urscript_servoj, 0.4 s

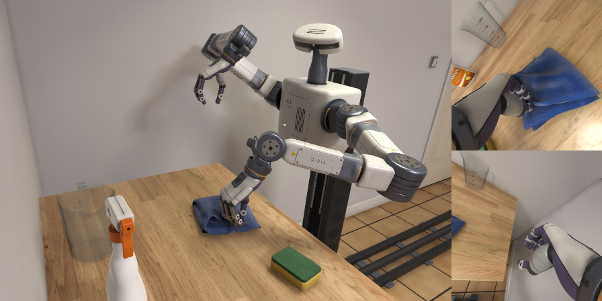R joints 124 18 -86 99 -92 101 -89, 489 -7 267, 0 0 -100, 97 -23 0, 32, tips 15 23 125, 21 70 125, 4 70 125, -13 71 122, -28 73 109. L joints 73 67 -66 105 74 -75 26, 548 332 26, -17 3 -98, -97 19 17, 1, tips 14 -35 126, 21 -51 126, 4 -51 126, -13 -47 122, -28 -49 110. Torso joints 627. Camera 915 981 521, -41 -83 -38, -90 43 4
servoj([2.1727, 0.3109, -1.5022, 1.7276, -1.6094, 1.7694, -1.5467]) # right
rq_move(170) # right
set_thumb([0.015, 0.023, 0.125]) # right
set_index([0.021, 0.070, 0.125]) # right
set_middle([0.004, 0.070, 0.125]) # right
set_ring([-0.013, 0.071, 0.122]) # right
set_little([-0.028, 0.073, 0.109]) # right
servoj([1.2807, 1.1662, -1.1532, 1.8273, 1.2975, -1.3167, 0.4504]) # left
rq_move(253) # left
set_thumb([0.014, -0.035, 0.126]) # left
set_index([0.021, -0.051, 0.126]) # left
set_middle([0.004, -0.051, 0.126]) # left
set_ring([-0.013, -0.047, 0.122]) # left
set_little([-0.028, -0.049, 0.110]) # left
set_torso([0.627])

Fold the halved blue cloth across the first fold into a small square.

servoj([2.1737, 0.3108, -1.5014, 1.7285, -1.6086, 1.7702, -1.5457]) # right
rq_move(169) # right
set_index([0.021, 0.071, 0.125]) # right
servoj([1.2946, 1.1911, -1.1382, 1.8552, 1.3204, -1.3411, 0.4500]) # left
rq_move(255) # left
set_thumb([0.017, -0.061, 0.117]) # left
set_index([0.020, -0.040, 0.121]) # left
set_middle([0.005, -0.046, 0.123]) # left
set_ring([-0.013, -0.048, 0.122]) # left
